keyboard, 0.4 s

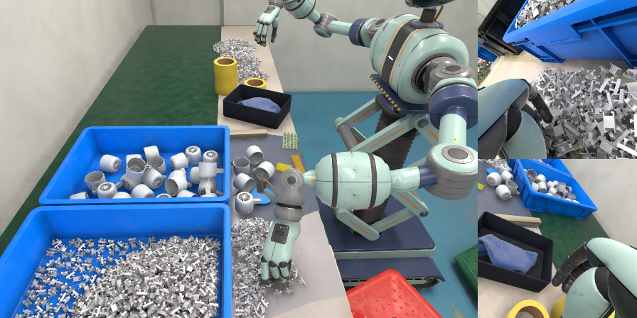R 128 435 1352, 1 100 0, -68 0 -74, 46, tips 15 16 124, 21 77 125, 4 77 126, -12 77 122. L 98 651 398, 20 97 -10, 46 -1 89, 29, tips 17 -17 107, 16 -78 108, 6 -44 69, -10 -40 61. Camera 671, 0 62 78, 100 -1 0

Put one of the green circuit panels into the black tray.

L> d12 r19 s7 k7 l12 x15 thumb 0 -1 0 index 0 1 0 middle 0 0 -3 ring 0 -1 -3
